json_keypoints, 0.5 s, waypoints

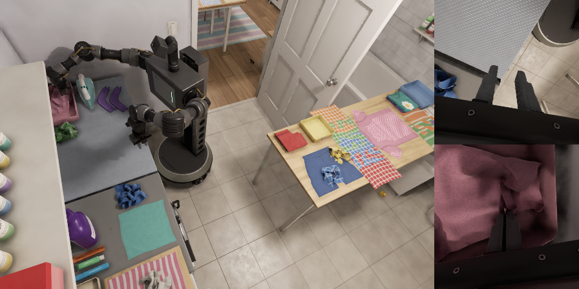R 545 -658 870, -7 -46 -89, -30 -84 45, 2. L 438 174 1003, 0 0 -100, -100 8 0, 28. Base. Camera 775 970 2238, -45 -34 -83, -71 70 9
{"right": {"points": [553.0, -603.0, 976.8, 548.2, -648.5, 865.4, 541.8, -666.9, 875.3]}, "left": {"points": [437.0, 173.9, 1122.7, 413.7, 175.9, 1002.7, 461.3, 172.1, 1002.8]}, "base": [0.0, 0.0, 0.000]}

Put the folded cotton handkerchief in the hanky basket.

{"right": {"points": [543.0, -624.2, 980.8, 538.2, -670.4, 869.7, 532.2, -687.4, 878.9]}, "left": {"points": [436.4, 174.0, 1122.9, 413.1, 176.1, 1002.8, 460.7, 172.2, 1003.0]}, "base": [0.1, 0.0, 0.001]}
